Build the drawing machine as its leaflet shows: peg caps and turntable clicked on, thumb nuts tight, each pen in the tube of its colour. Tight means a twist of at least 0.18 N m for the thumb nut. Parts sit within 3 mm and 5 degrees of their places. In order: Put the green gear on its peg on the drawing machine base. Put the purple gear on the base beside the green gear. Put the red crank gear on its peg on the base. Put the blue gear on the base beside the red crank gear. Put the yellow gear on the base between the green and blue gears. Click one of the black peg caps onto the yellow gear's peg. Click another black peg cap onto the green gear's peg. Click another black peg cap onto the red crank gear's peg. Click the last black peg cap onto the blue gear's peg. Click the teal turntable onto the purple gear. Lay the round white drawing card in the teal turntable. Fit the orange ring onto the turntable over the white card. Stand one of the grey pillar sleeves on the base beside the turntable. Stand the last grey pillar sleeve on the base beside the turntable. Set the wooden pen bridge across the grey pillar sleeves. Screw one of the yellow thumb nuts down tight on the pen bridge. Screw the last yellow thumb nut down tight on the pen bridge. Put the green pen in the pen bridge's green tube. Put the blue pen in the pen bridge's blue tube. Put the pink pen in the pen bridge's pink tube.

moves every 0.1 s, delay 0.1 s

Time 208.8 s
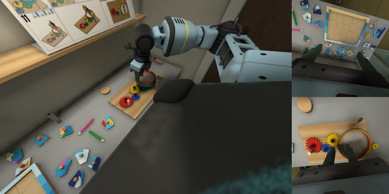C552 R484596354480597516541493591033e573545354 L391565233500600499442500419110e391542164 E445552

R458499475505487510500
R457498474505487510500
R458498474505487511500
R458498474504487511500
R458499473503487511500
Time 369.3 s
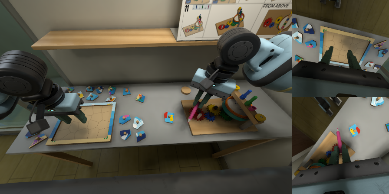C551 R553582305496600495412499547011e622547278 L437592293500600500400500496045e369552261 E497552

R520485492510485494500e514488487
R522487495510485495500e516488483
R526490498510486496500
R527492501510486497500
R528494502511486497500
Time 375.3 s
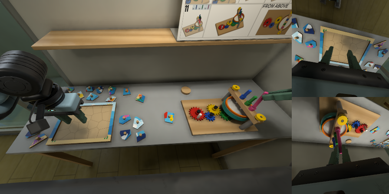C551 R606574309468581550417502445011e646538208 L437592293500600500400500496045e369552261 E497552

R500500500500500500500
hold
hold
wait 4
R500501500499500500500
R500502501498500500500
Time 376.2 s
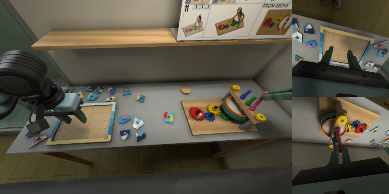C551 R606574309468581550417501445011e645538208 L437592293500600500400500496045e369552261 E497552

R499502501
hold
R500501501
R500501502
R499501502
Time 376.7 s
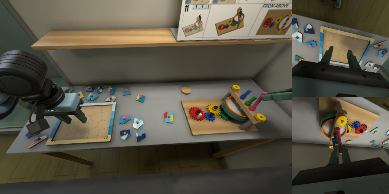C551 R606575309468582548417500445011e646538210 L437592293500600500400500496045e369552261 E497552

R498500502
R499500502500500500500
R500501502
R501501500503500502500
R501501498505500503500
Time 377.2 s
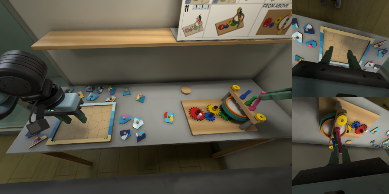C551 R606575310468581549417500445011e646538209 L437592293500600500400500496045e369552261 E497552

R502501496505500503500
R502501496505500503500
R502501496505500503500
R503501496505500503500
R503502496504500503500
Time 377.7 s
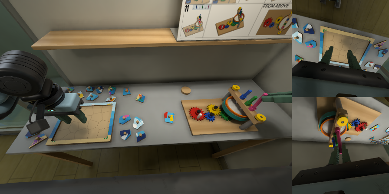C551 R606576308463574557417501445011e644537201 L437592293500600500400500496045e369552261 E497552

R503503497504501503500
R502503497502505502500
R501502498500510500500
R501502499500512499500
R501503499500512500500
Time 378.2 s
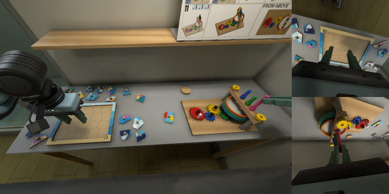C551 R607577307467570564412501453011e643536197 L437592293500600500400500495045e369552261 E497552

R501504499499508500500
R501505500
R500506500
R500507500
R500507500
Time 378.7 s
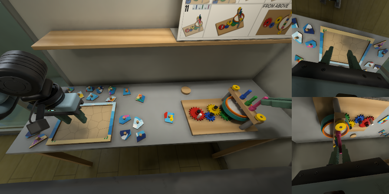C551 R607579307473569567408500462011e643535196 L437592293500600500400500496045e369552261 E497552

R500507500
R500508500
R500508500
R500509500
R500509501
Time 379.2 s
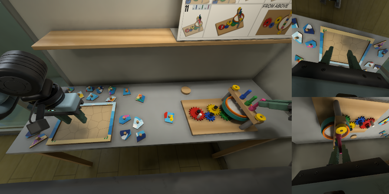C551 R607582307473569567408500462011e643535197 L437592293500600500400500496045e369552261 E497552

R500508501
R500507501
R500506501
hold
hold
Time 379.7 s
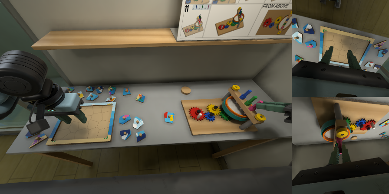C551 R607584307473570566408500462011e643535197 L437592293500600500400500496045e369552261 E497552

hold
R500500500500500500500
hold
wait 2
R500500501500500500514
R500500501500500500505
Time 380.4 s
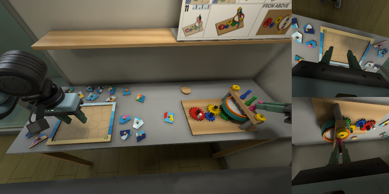C551 R607584307473569567408500462025e643534197 L437592293500600500400500496045e369552261 E497552

hold
hold
hold
hold
R500489500499500500540
R500477500499500500540
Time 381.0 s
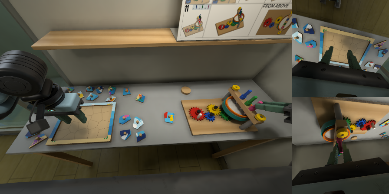C551 R607584307473570566408500462017e643534197 L437592293500600500400500496045e369552261 E497552

R500468497500500500540
R500464493500500500532
R501458489e497502489
R501453485e497505488
R501451483
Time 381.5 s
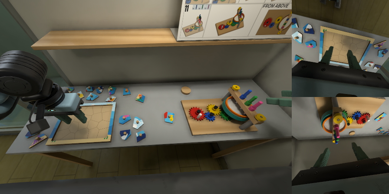C551 R608562302473570566407500462071e641535192 L437592293500600500400500496045e369552261 E497552

R501451483
R501453483
R500456484
R500465488
R500476492
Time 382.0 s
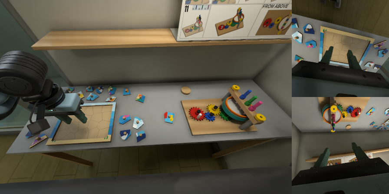C551 R608539293473570566407501462071e641534191 L437592293500600500400500496045e369552261 E497552

R501488497
R500496499
R500500500
hold
hold
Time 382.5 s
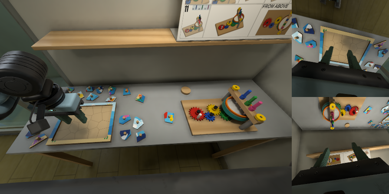C551 R608535292473570566408500462071e641534191 L437592293500600500400500496045e369552261 E497552

hold
hold
hold
hold
hold
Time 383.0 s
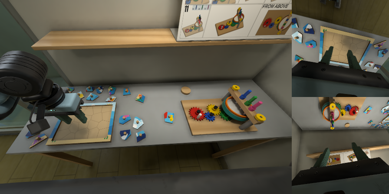C551 R608535292473570566408500462071e641534191 L437592293500600500400500496045e369552261 E497552

done
